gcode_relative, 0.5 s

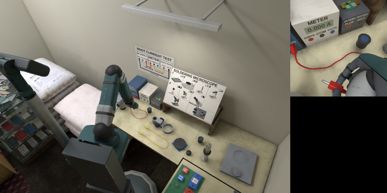R 551 75 906, 21 62 -75, 27 -78 -57, 1, tips 17 34 107, 19 56 109, 7 45 63. Base. Camera -416 -466 2156, 64 26 -72, 28 -95 -9

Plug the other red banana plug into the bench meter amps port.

G91 G1 X26.0 Y-9.1 Z-2.5 A4.7 B1.7 C-14.7 S0.2
